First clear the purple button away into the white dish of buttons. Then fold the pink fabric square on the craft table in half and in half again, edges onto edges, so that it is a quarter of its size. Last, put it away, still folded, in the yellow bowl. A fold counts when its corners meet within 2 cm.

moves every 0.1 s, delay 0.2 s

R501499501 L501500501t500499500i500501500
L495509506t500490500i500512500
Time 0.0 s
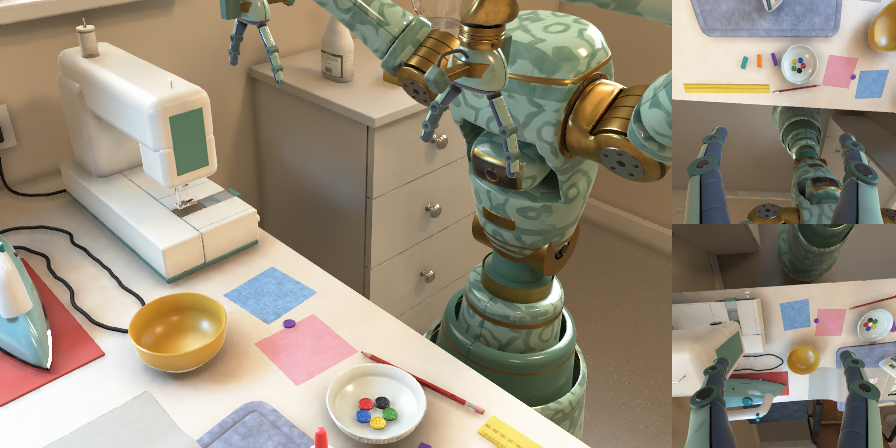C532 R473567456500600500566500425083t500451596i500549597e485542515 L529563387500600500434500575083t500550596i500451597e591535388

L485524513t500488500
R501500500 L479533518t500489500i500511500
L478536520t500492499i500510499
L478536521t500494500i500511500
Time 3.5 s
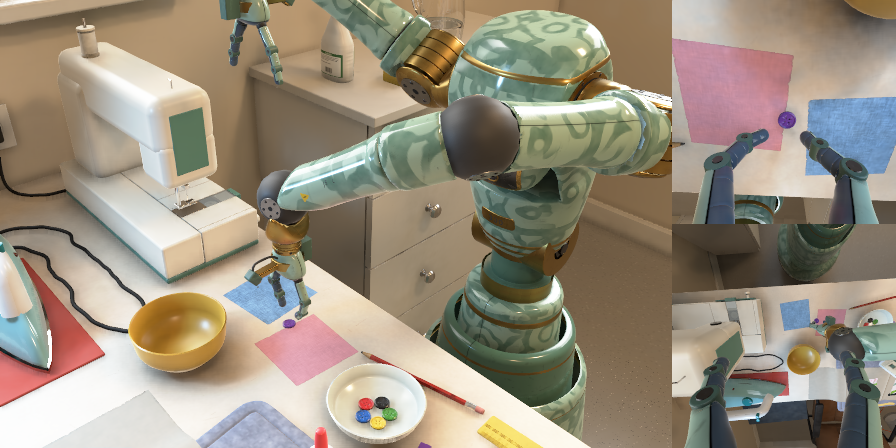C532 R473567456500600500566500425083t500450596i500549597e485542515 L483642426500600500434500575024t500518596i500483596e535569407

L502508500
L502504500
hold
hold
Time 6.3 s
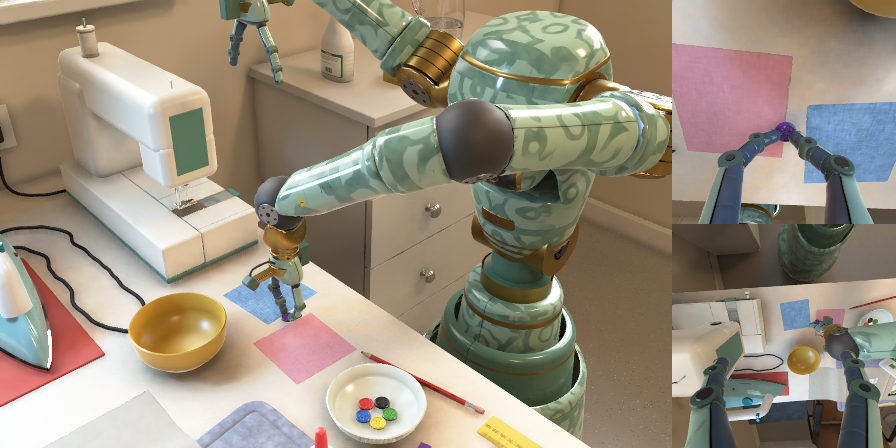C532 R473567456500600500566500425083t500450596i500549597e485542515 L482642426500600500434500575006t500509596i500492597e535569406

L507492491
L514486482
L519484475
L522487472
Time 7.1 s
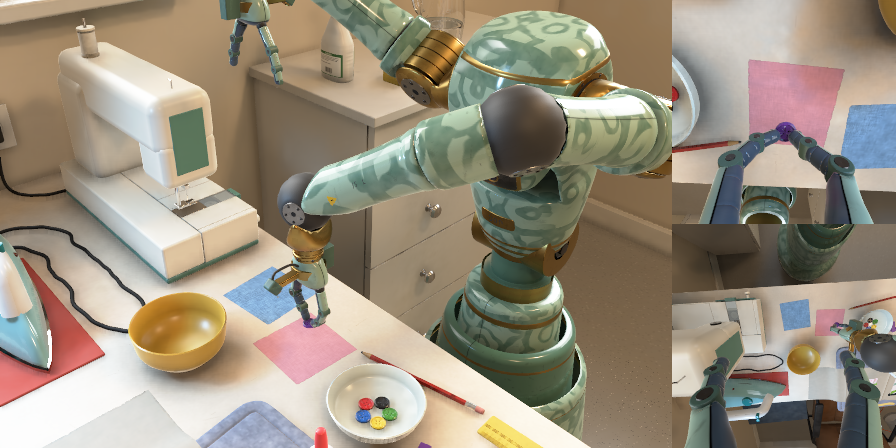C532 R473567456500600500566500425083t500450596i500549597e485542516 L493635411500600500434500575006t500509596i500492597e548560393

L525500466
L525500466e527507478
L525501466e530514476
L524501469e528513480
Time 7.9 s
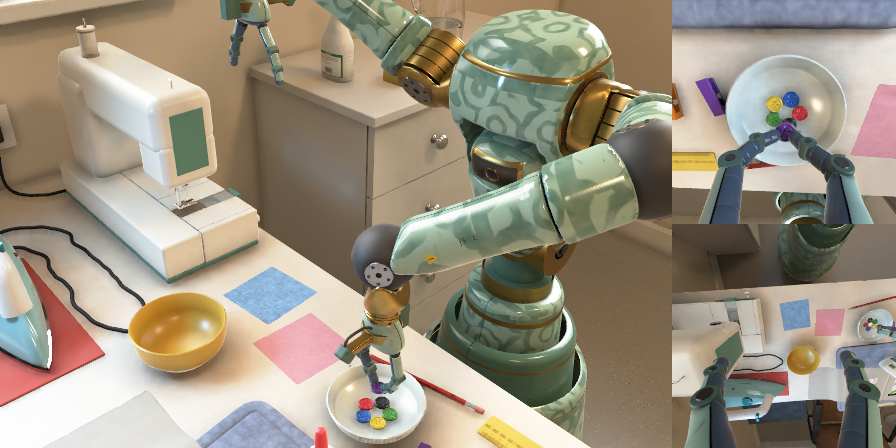C532 R473567456500600500566500425083t500450596i500549597e485542516 L511635385500600500434500575006t500509596i500492597e567563378

hold
hold
L500499501
hold
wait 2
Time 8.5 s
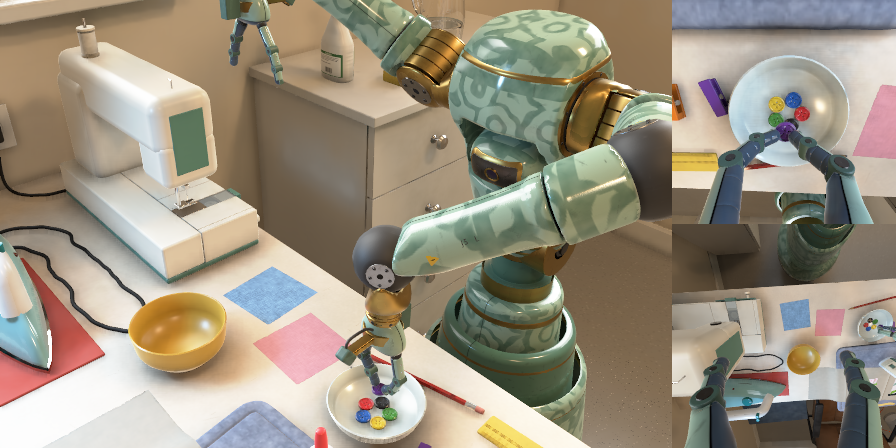C532 R473567456500600500566500425083t500450596i500549597e485542516 L511635385500600500434500575006t500509596i500492597e567563378

Rt500508500i500488500 L500507501
Rt500512500 L499514501e494514499
Rt500511500i500489500 L499514500e495516498
Rt500509499i500490499 L500511500e497514498
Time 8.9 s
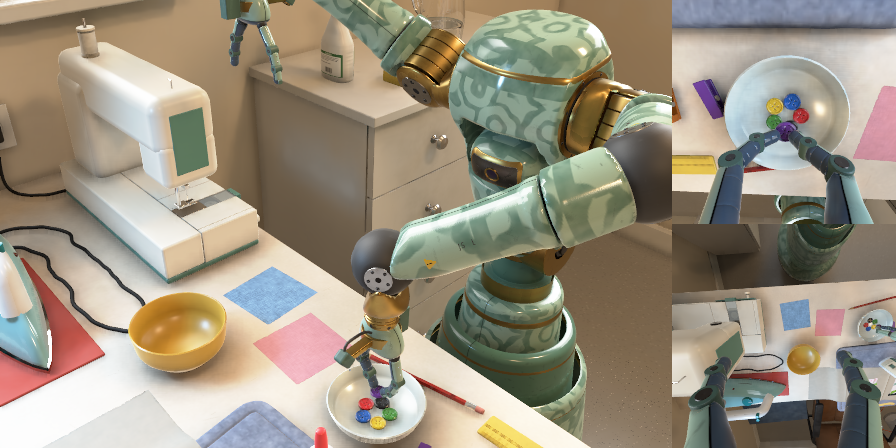C532 R473567456500600500566500425077t500455597i500543598e485542516 L511637385500600500434500575006t500509596i500492597e567564378

Rt500507500i500489500 L501510500e497510499
R502502499t500506500i500490500 L501509501e497509499
R505515490t500505500i500495500 L501505501t500496498i500507497
R508531481500501500500t500506500i500497500 Lt500504499i500497499
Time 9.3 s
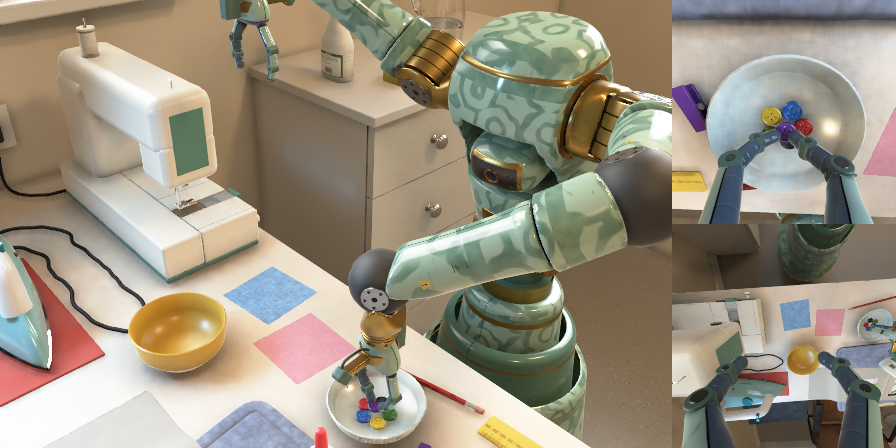C532 R473567456500600500566500425052t500467597i500530597e485543516 L510642385500600500434500575006t500509596i500492597e566569377

R510537477t500499500i500492499 Lt500509500i500491500
R511538476500501500500t500512499i500475493e494504481 Lt500510501i500489501
R511538476500502500500t500502500i500501500 Lt500507501i500491501
R510538477t500502500i500507501 L501496500
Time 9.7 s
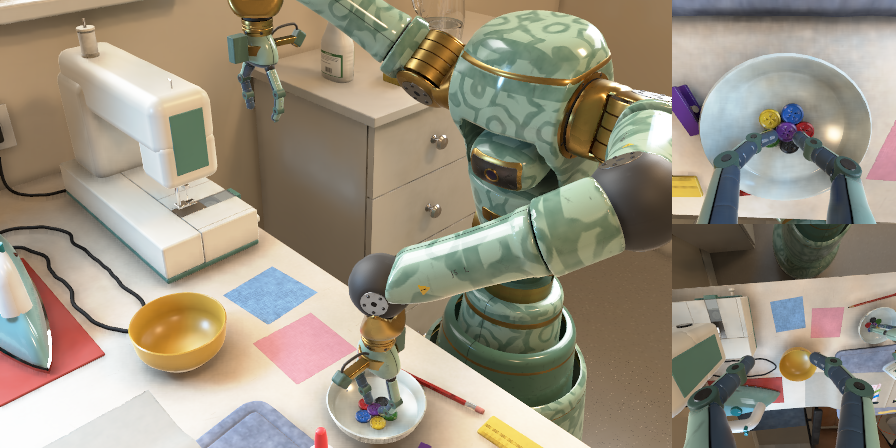C532 R476580448500600500566500425041t500471597i500523597e483544511 L510644385500600500434500575016t500514596i500488596e565571377

R510538477499501500500 L501483500
R510537477499501500500e495507472 L502470500
R510537477500502501500 L506464498
R510538477 L511463496
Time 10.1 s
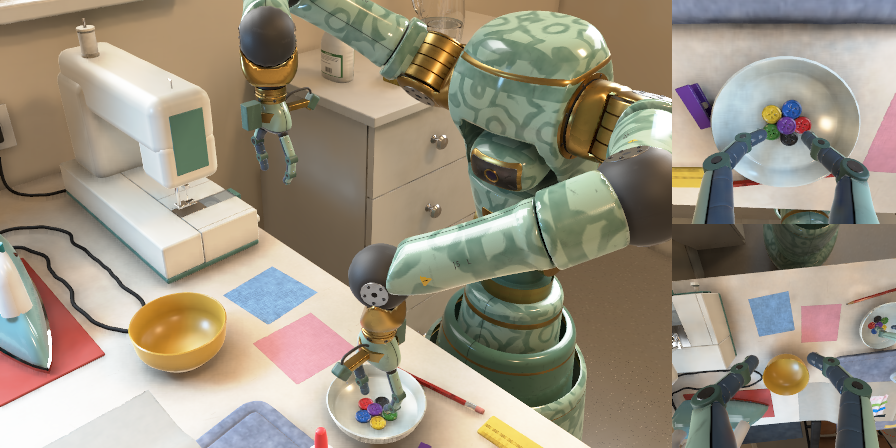C532 R481599436500600500564500423039t500474597i500525597e480548499 L510637385500600500434500575027t500519597i500481597e567567376

R510538476500501500500 L520464490
R510537477 L530466485e534485495
R510536478499501500500e501516468 L535468482t500499500e538487496
R509535480e502516470 L536469482e539491497
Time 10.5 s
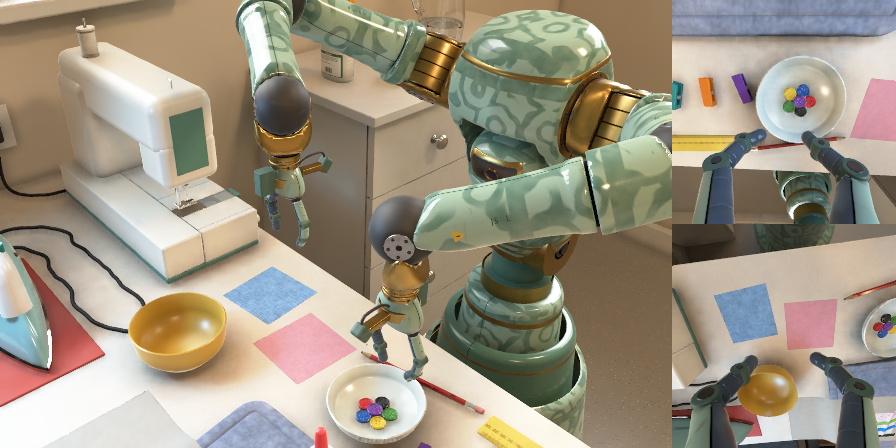C532 R484616426500600501562501422040t500474597i500525597e478553486 L518622380500600500434500575027t500519597i500481597e579560375

R507532483e502517474 L536470482e538494499
R505529487500501500500 L536470481
R505527488 L536469482
R505524489 L533471484
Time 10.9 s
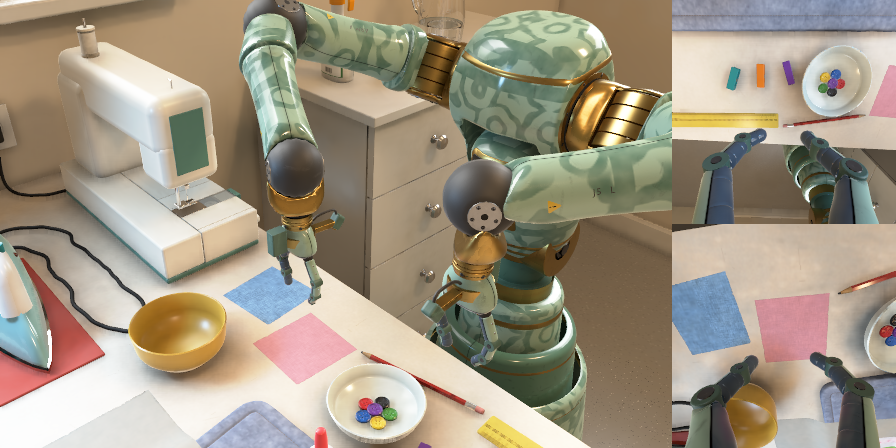C532 R487629418500600500562500421040t500474597i500525597e479558477 L532610373500600500434500575026t500518597i500481597e592557374

R503515494 L521483490
L507494497
hold
hold
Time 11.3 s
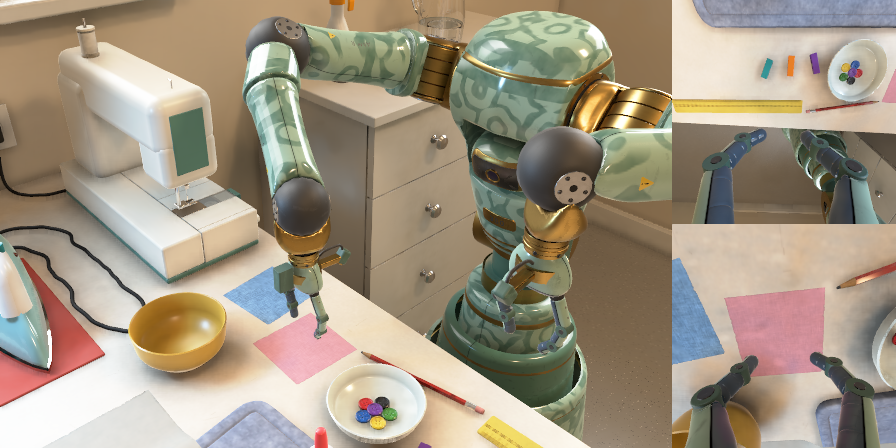C532 R489637414500600500561500421040t500474597i500525597e480565470 L543601367500600500434500575026t500518597i500481597e606557375

hold
hold
R501499502 L500499502
R501498503
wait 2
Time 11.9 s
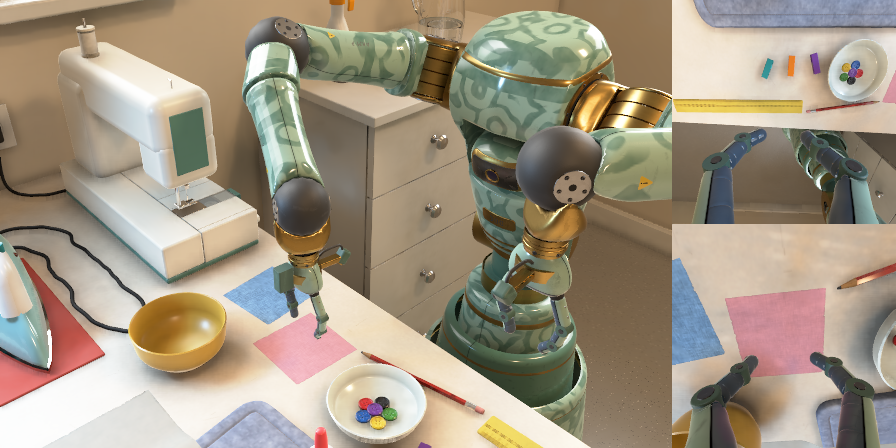C532 R489637415500600500561500421040t500474597i500525597e480564470 L543601367500600500434500575026t500518597i500481597e606557375

hold
R499510503500498500500
R498519504500496500500
R499518503
R500513502e497514499
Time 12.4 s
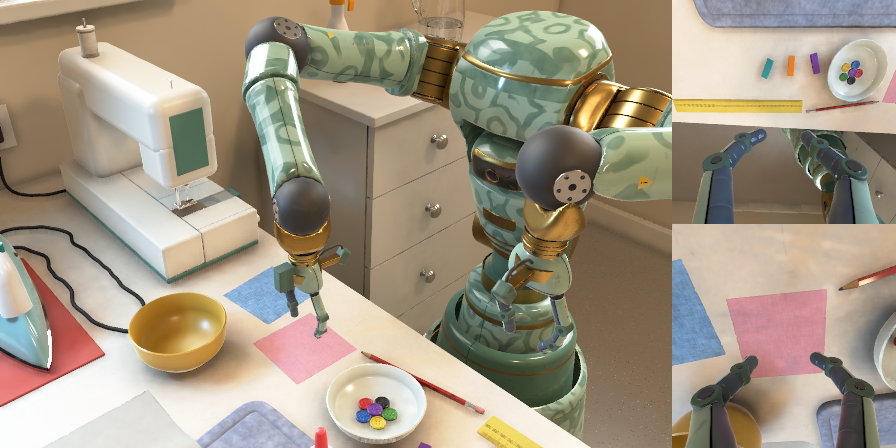C532 R489640415500600500563500422040t500474597i500525597e479567470 L543601367500600500434500575026t500518597i500481597e606557375

R500511502e498514499
R500510502
R501505501
hold
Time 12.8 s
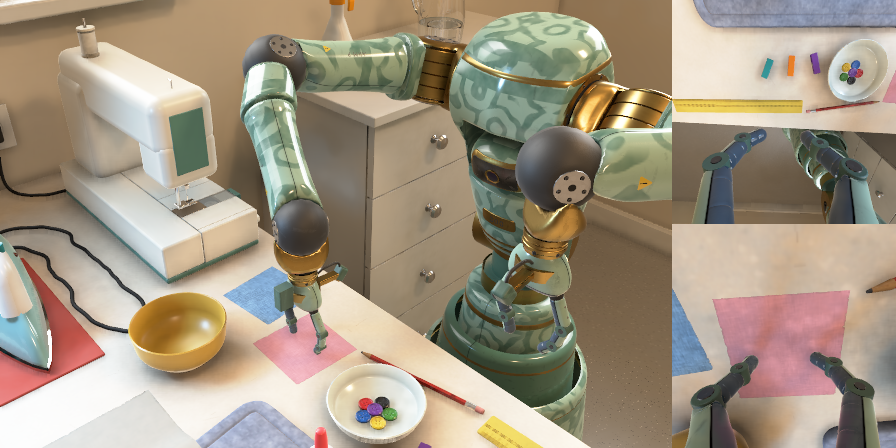C532 R488646416500600500564500423040t500474597i500525597e479571470 L543601367500600500434500575026t500518597i500481597e606557375

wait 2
Ri500501501
Rt500505500i500496501
hold
R500501502i500495501
Rt500505500i500495500
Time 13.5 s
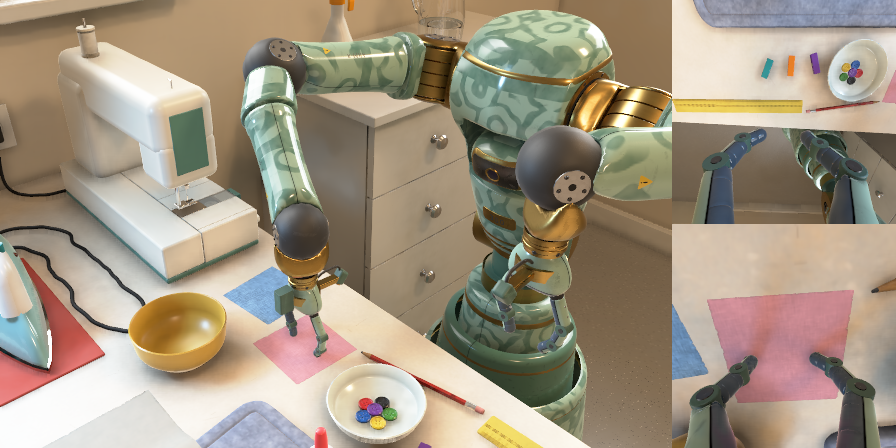C532 R488646415500600500564500423040t500474597i500525596e479572470 L543601367500600500434500575026t500518597i500481597e606557375

Rt500505500
Rt500505500i500495500
Rt500505500i500495500
Rt500505500i500495500
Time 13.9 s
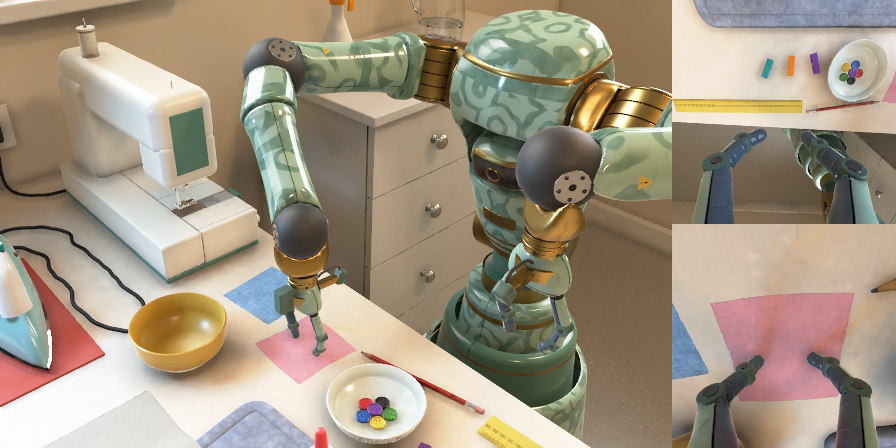C532 R488646416500600500564500423032t500479597i500522597e479572470 L543601367500600500434500575026t500518597i500481597e606557375

Rt500505500i500495500
R501502501t500505500i500495500
Rt500505500i500496500
Rt500505500i500496500
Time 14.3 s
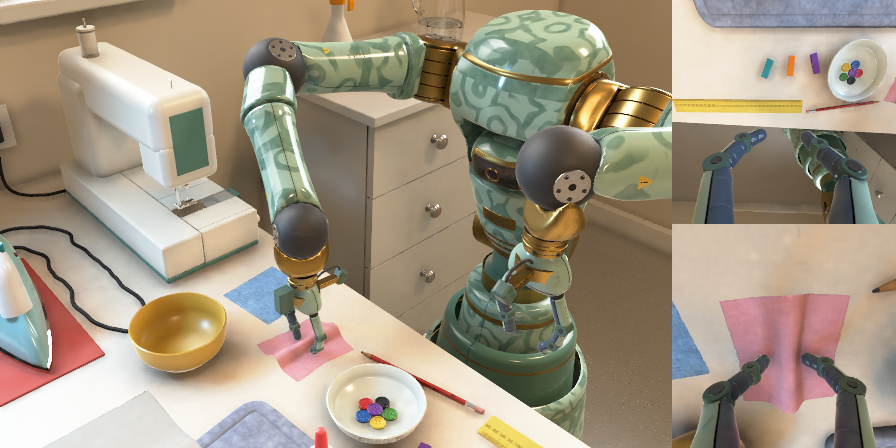C532 R488646416500600500564500423023t500484596i500518596e479572470 L543601367500600500434500575026t500518597i500481597e606557375

Rt500505500i500496500
Rt500504500i500496500
Rt500504500
Rt500504501i500502501
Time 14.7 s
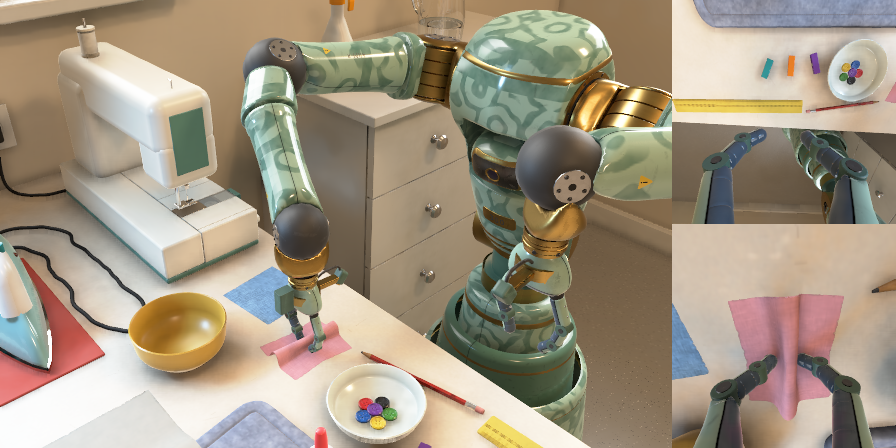C532 R488646416500600500564500423011t500491596i500513596e479572470 L543601367500600500434500575026t500518597i500481597e606557375

hold
Rt500503501
Rt500504501
Rt500504501
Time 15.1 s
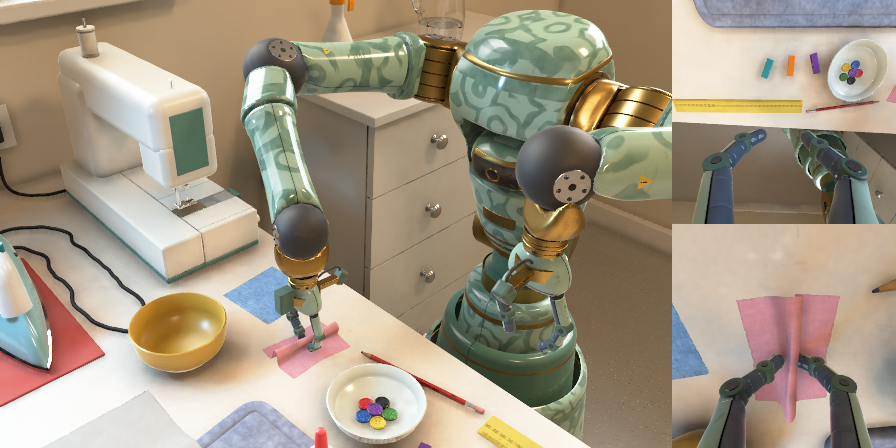C532 R488646416500600500564500423005t500496596i500512596e479572470 L543601367500600500434500575026t500518597i500481597e606557375

Rt500504501
Rt500502499i500494499
Rt500505496i500487496
Rt500509493i500482492
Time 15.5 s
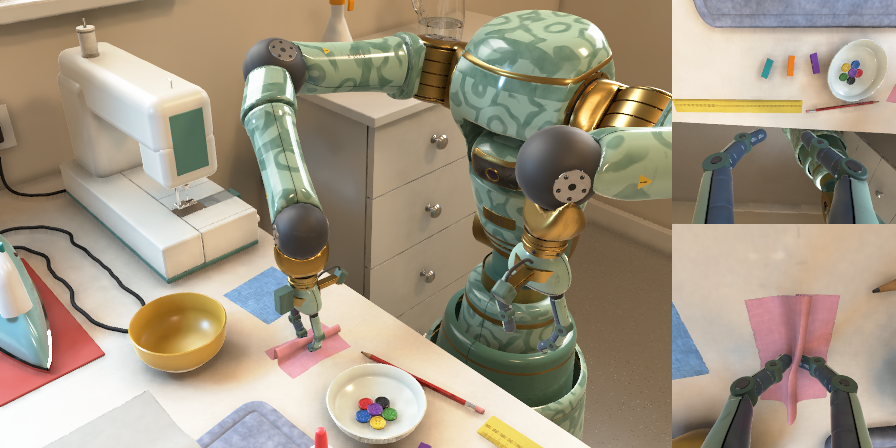C532 R488646416500600500564500423000t500502596i500513596e479572470 L543601367500600500434500575026t500518597i500481597e606557375

R500501502t500509494i500483493
R500501502
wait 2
R500493501503500503500
R500487501506500505500
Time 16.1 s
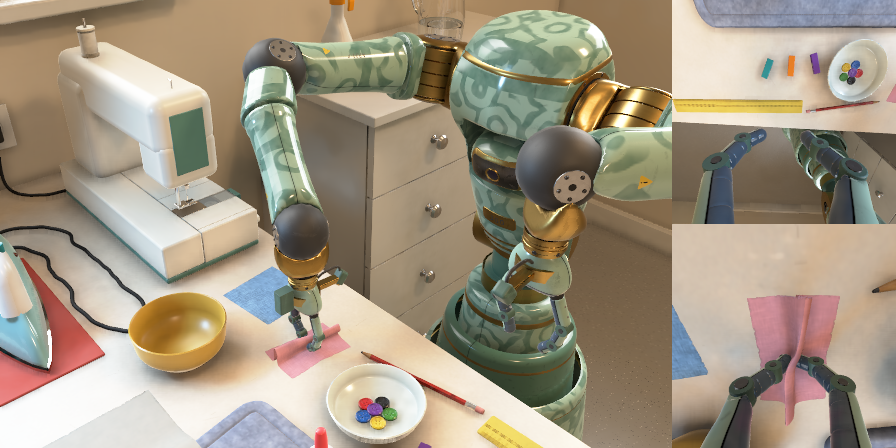C532 R488646415500600500564500423000t500501595i500511596e479572470 L543601367500600500434500575026t500518597i500481597e606557375

R500484502509500508500
R499485503512500510500
R497488505516500513500
R496491506520500517500e517503475
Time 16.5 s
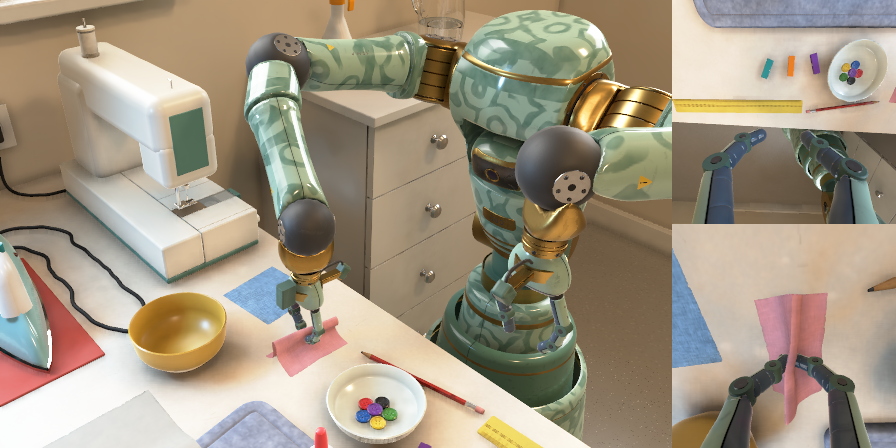C532 R488642416493599508564511424000t500501596i500510596e481568467 L543601367500600500434500575026t500518597i500481597e606557375

R496493506521500519500e517511474
R496494507522500519500e517514476 Le497499500
R495494508522500518500e520514475
R495494507520500517500e520511479
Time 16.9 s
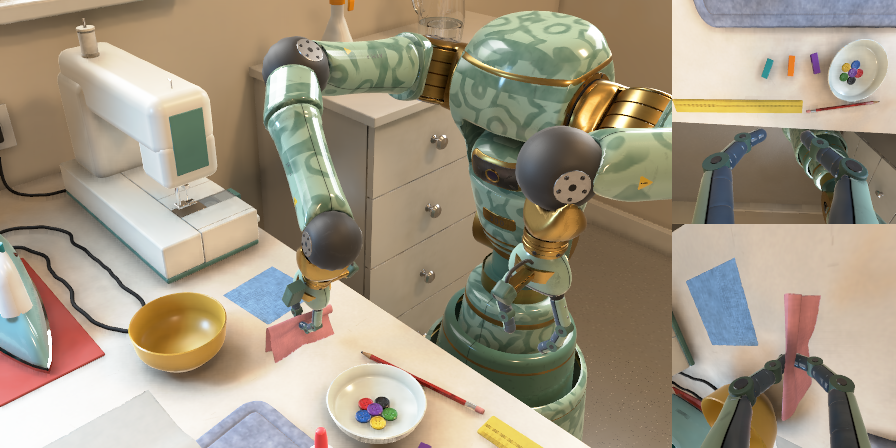C532 R486638418471589535557546432000t500501596i500510596e487569457 L543601367500600500434500575026t500518597i500481597e606557375

R498496505512500511500e514507486
R499499503504500504500
R500499502
hold
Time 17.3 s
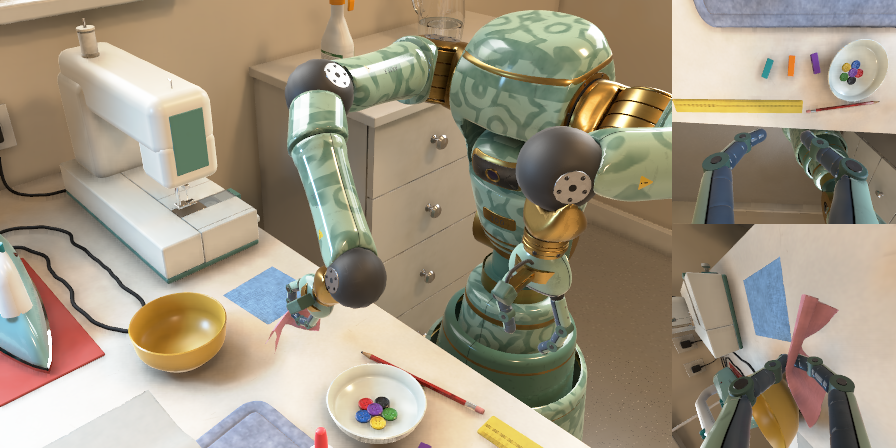C532 R484636421452567557543574448000t500501596i500510596e495572449 L543601367500600500434500575026t500518597i500481597e606557375

hold
R504506497
R507512492
R509513491
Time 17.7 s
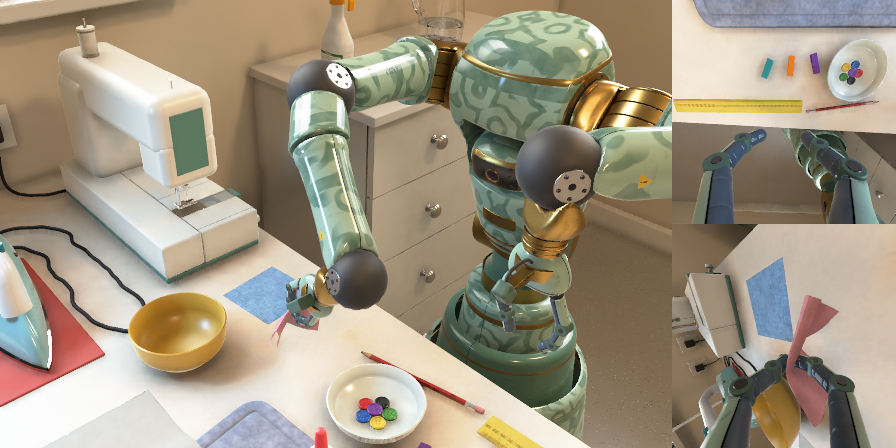C532 R484636421452567557543574448000t500501596i500510596e495572449 L543601367500600500434500575026t500518597i500481597e606557375

R509512491498500498500
R508510492494500495500
R507508493490500492500
R506505495486500489500
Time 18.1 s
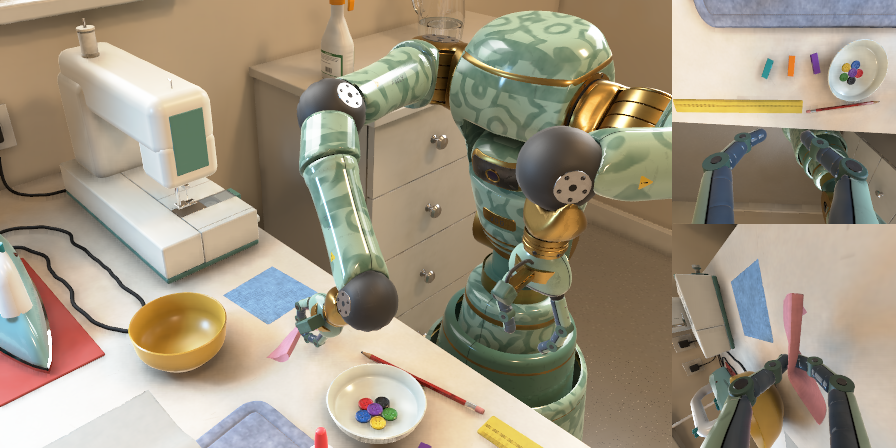C532 R487641417453568556543573448000t500501596i500510596e498578445 L543601367500600500434500575026t500518597i500481597e606557375

R505504496483500486500
R503503498481500484500e479493519
R502502499480500483500
R502501500480500483500
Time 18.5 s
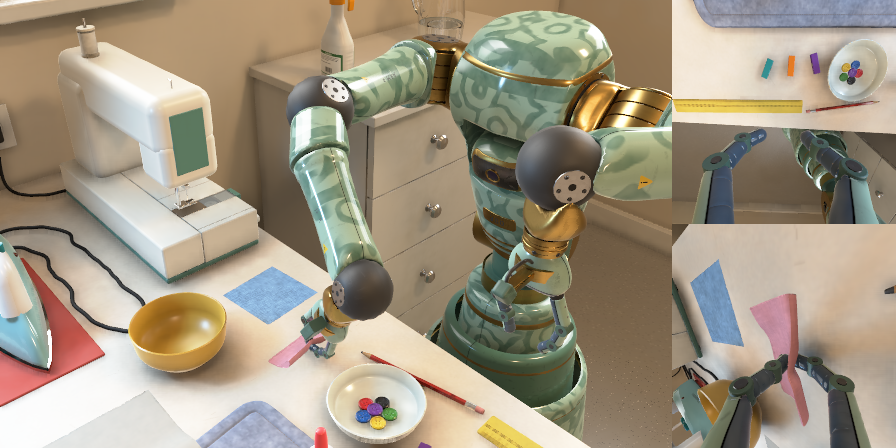C532 R490644413465584541554554435000t500501596i500510596e493577450 L543601367500600500434500575026t500518597i500481597e606557375

R501500500480500484500
R501499500484500486500t500502497i500491496
R501499500488500490500t500488501i500503500
R502500500492500493500t500478501i500511501
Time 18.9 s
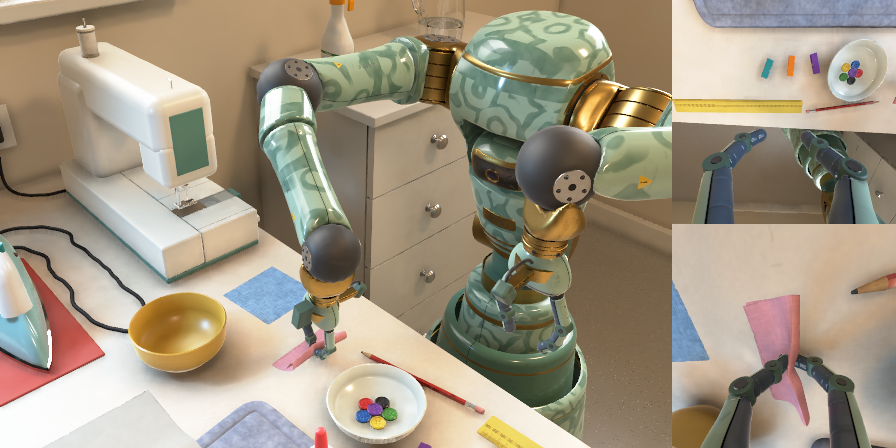C532 R491646412491599511563514424000t500501596i500510596e481576464 L543601367500600500434500575026t500518597i500481597e606557375

R502500499495500496500t500478501i500514501
R502499499t500486500i500511501
R503499499t500495500
R503499499i500502500
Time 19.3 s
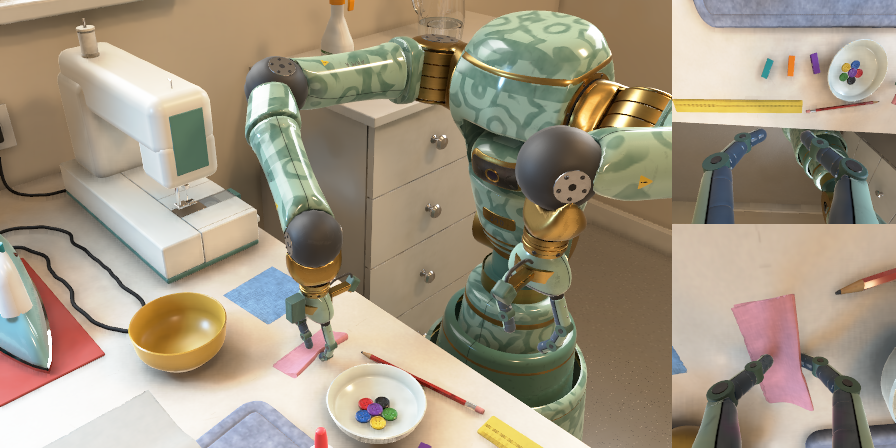C532 R492646411499600501564501423024t500482597i500517597e479577467 L543601367500600500434500575026t500518597i500481597e606557375

R502499499
R502499499
R502500499
hold
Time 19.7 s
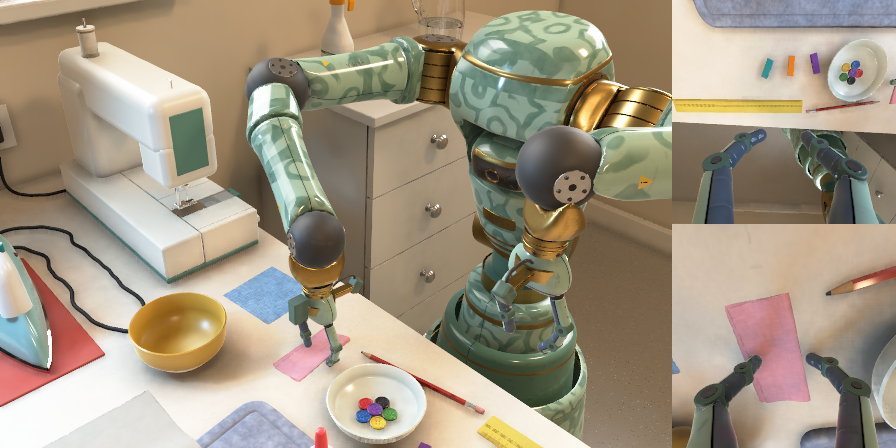C532 R493646410499600500564501423034t500477597i500522597e480577467 L543601367500600500434500575026t500518597i500481597e606557375

R501499500
R501495501
R500490501
R499487502e500491502
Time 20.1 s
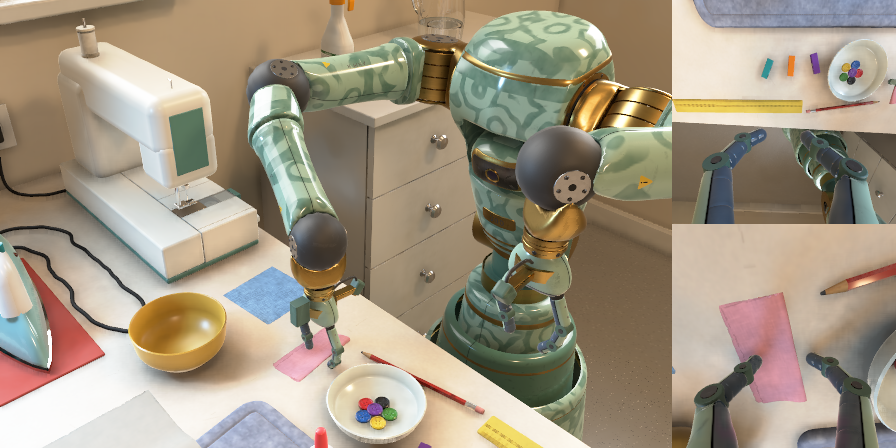C532 R493646409499600500564501423034t500477597i500522597e480578466 L543601367500600500434500575026t500518597i500481597e606557375

R499486503500503500500t500498500i500502500
R499489503500517500500
R499493504499533499500
R498496504499540500500e500495501
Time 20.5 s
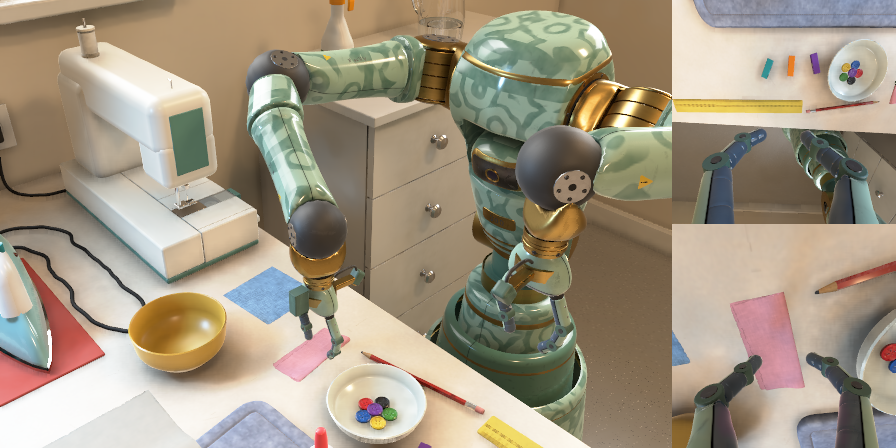C532 R493641409499600500562501422035t500477597i500523597e480574467 L543601367500600500434500575026t500518597i500481597e606557375

R498496504500541500500e501495499
R499495503500542500500e501494500
R498496503500542500500
R498496503500542500500
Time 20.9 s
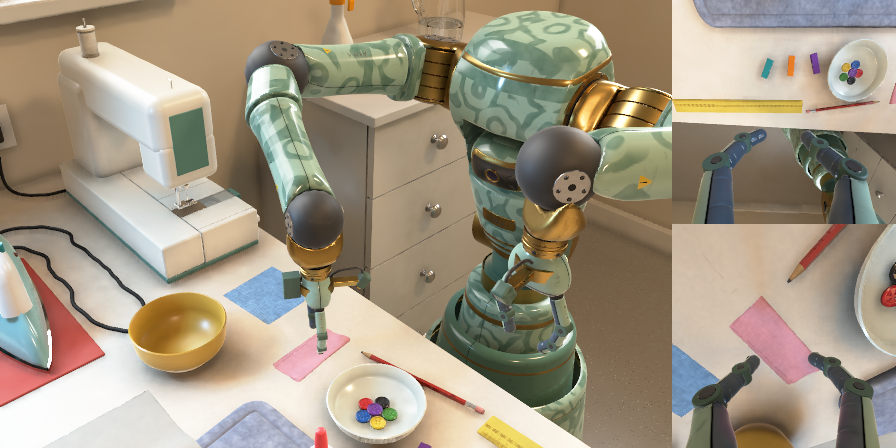C532 R492639411500600500505500400038t500476597i500524597e480571468 L543601367500600500434500575026t500518597i500481597e606557375

R499496504500542500500
R499495504499542500500e501492502
R498495504499539500500
R499497502500524500500
